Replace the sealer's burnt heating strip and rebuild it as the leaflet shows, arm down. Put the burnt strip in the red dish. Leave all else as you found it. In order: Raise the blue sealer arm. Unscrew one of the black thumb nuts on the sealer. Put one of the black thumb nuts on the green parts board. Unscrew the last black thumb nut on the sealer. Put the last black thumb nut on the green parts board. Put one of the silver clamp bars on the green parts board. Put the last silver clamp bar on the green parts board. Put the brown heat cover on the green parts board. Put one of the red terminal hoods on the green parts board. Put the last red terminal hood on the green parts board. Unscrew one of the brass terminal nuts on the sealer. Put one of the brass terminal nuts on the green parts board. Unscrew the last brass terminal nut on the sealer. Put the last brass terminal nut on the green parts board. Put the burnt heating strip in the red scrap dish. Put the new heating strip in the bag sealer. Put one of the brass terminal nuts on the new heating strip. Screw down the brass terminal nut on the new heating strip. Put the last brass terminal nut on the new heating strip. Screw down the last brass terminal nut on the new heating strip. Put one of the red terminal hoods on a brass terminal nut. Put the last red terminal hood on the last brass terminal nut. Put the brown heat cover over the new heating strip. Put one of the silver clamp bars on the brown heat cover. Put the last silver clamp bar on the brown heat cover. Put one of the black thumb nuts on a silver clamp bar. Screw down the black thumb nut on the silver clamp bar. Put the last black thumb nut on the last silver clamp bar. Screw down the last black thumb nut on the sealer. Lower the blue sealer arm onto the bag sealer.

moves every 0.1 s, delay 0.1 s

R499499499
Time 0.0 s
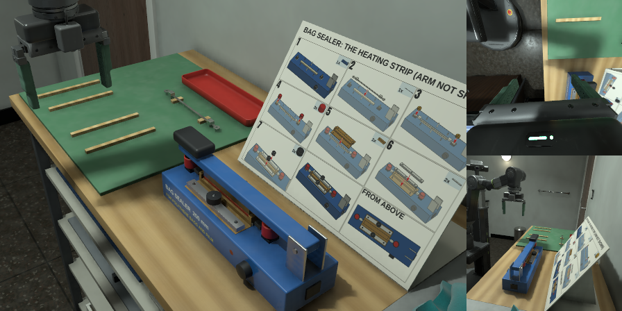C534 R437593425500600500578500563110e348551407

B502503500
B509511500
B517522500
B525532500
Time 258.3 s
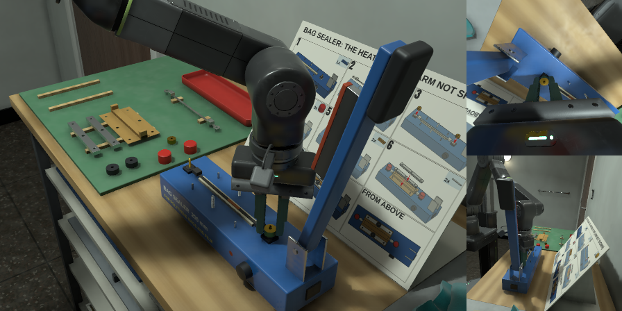C534 R515628385500600500401500516017e436519392

R499498500500499500500
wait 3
R499499500500500500514
R499499500500500499512
hold
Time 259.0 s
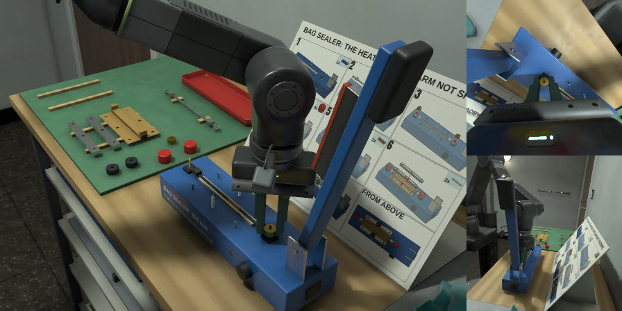C534 R515628385500600500401500515017e436519392

R499499500500500500500
hold
R498500500
R498500500500502500500
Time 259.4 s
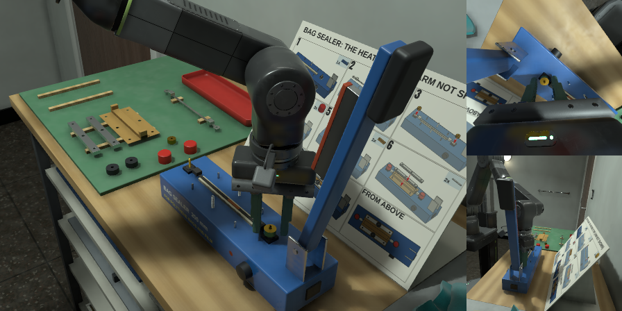C534 R515628385500600500401500515029e436519392

R499499500500510500500
R499499500500520500500
R499499500500534500500
R499499500500546500500
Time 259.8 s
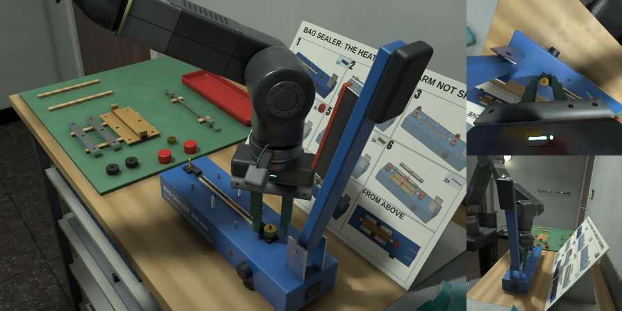C534 R515628385500600500407500536029e436519392

R499499500500551500500
R499499500500552500500
R499499500500552500500
R499499500500552499500
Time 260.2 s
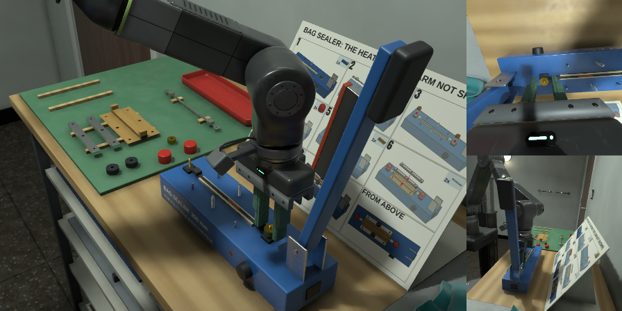C534 R515628385500600500456500590029e436519392

R499499500500552499500
R498499500500553500500
R499499500501553500500
R499499500501552500500
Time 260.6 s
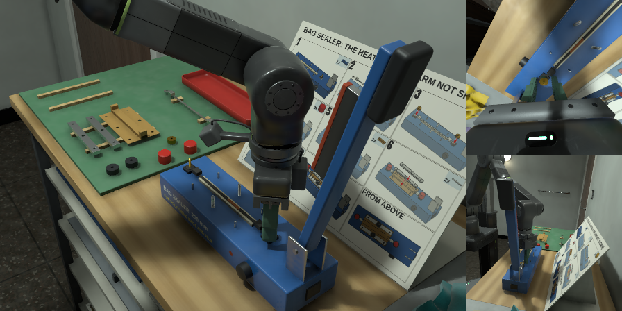C534 R515628385500600500532500595029e436519392

R499499499500552500500
R499499499500552500500
R499499500500552500500
R499499500500552500500
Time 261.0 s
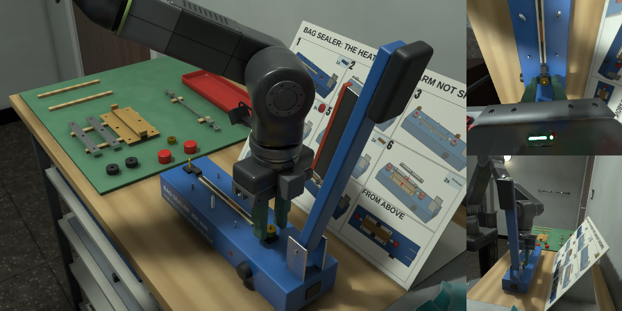C534 R515628385500600500589500546029e436519392

R499499500500552499500
R499499500500552499500
R499499500500552500500
R499500500501552500500
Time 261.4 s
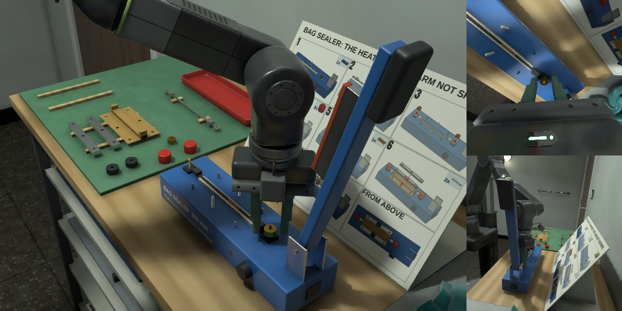C534 R515627385500600500596500470029e436519392

R499500500501552500500
R498499500500550500500
R499499500500539500500
R499499500500525499500
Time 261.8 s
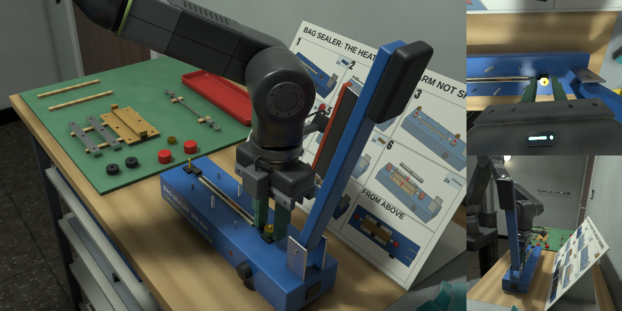C534 R514628385500600500551500414029e436519392

R499499500500512500500
hold
hold
hold
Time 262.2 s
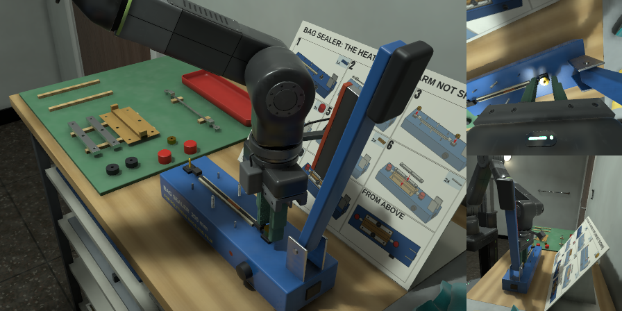C534 R515628385500600500536500407029e436519392

R499499500500500499471
hold
hold
hold
hold
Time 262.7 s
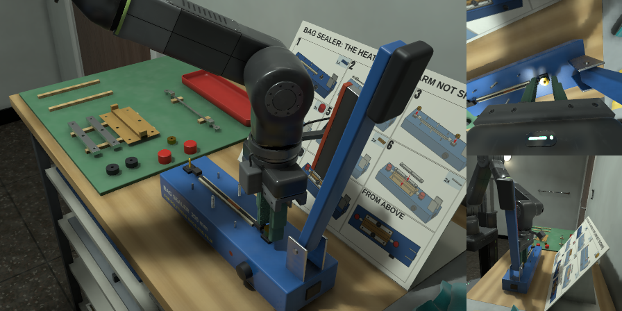C534 R515628385501600500536500407018e436519392

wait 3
R498498500
R498497500500498500500
R498497500500490500500
R498497500500480500500
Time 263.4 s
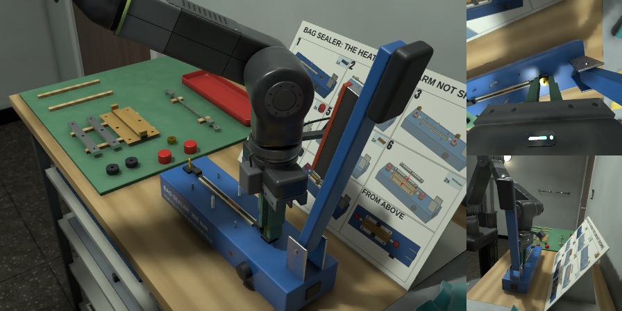C534 R515628385501600500542500409017e436519392

R498497500500466500500
R498497500499454500500
R498497500499449500500
R498497500500448500500
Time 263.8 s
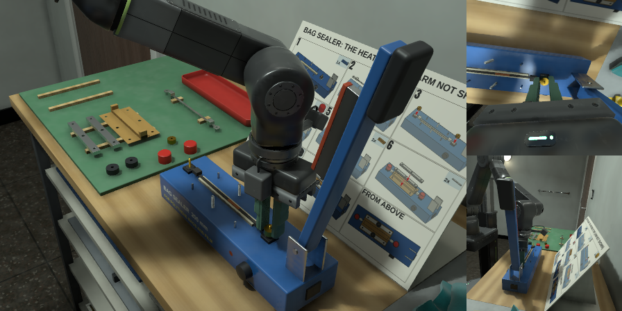C534 R515628385501600500586500449017e436519392

R498497500500448500500
R498497500500448500500
R498497500499447500500
R498497500499447500500
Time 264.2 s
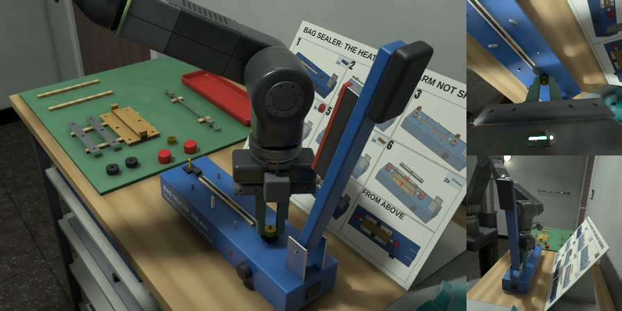C534 R515628385500600500597499523017e436519392

R498497500500448500500
R498497500500448500500
R498497500500447500500
R498497500499447500500
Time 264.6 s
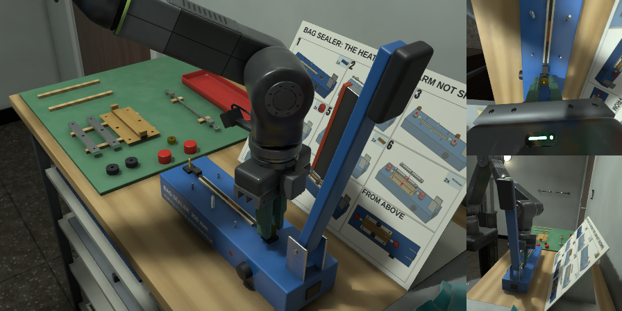C534 R515628385501600500554499584017e436519392

R498497500499448500500
R499498500499448500500
R498498500499448500500
R498498500499448500500
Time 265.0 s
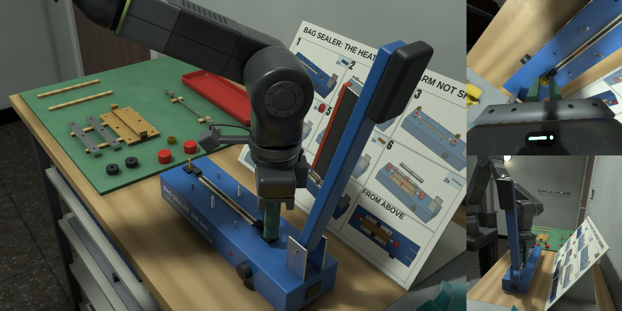C534 R515628385501600500480500598017e436519392

R498498500499448500500
R498498500499448500500
R499498500499448500500
R499498500499450500500
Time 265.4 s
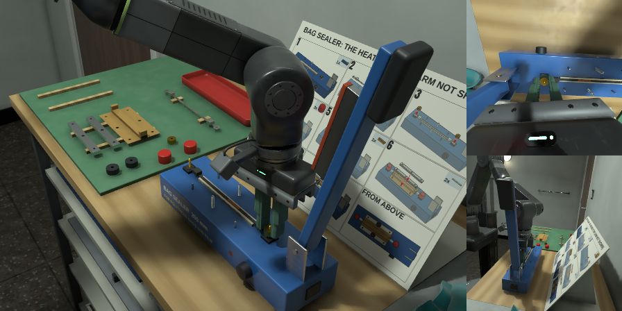C534 R515628385501600500418500557017e436519392

R499498500499462500500
R499498500500475500500
R499498500500486500500
R499498500500493500500
